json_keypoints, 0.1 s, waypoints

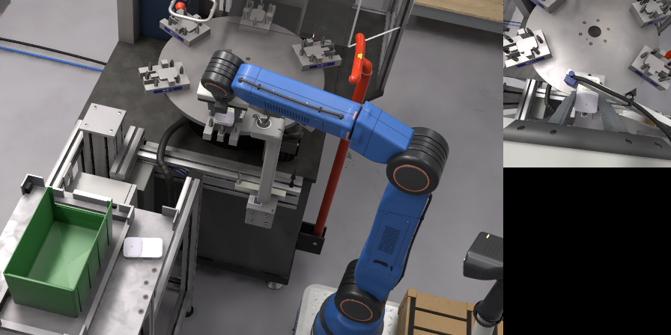R 757 -283 65, 1 -42 -91, -100 -1 -1, 53. Camera 541 1076 1487, 6 -64 -76, -97 -21 10
{"arm": {"points": [755.6, -232.1, 174.2, 793.6, -282.3, 65.7, 720.2, -283.1, 65.2]}}

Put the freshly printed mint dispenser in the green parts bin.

{"arm": {"points": [755.2, -230.1, 184.9, 789.5, -280.3, 76.2, 722.9, -281.0, 75.9]}}
